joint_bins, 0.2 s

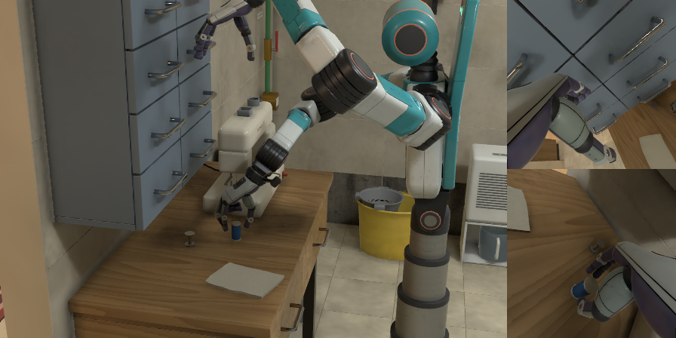R joints 76 22 -98 98 -144 60 -113, 523 61 44, 0 0 -100, 90 43 0, 45, tips 15 17 122, 24 77 123, 6 78 123, -9 31 79, -18 32 70. L joints 138 56 -88 94 95 -98 38, 483 278 570, 0 0 -100, -100 0 0, 93, tips 15 10 122, 21 -103 119, 4 -105 123, -13 -106 119, -28 -102 98. Torso joints 399. Camera 34 1845 905, 22 -91 -35, -97 -24 0

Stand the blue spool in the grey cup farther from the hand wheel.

128 128 128 128 128 128 128 95 128 133 128 128 122 128 128 123 128 128 128 128 128 128 128 128 128 128 128 128 128 128 255 128 128 128 128 128 128 128 128 128 128 128 128 128 128 128 128
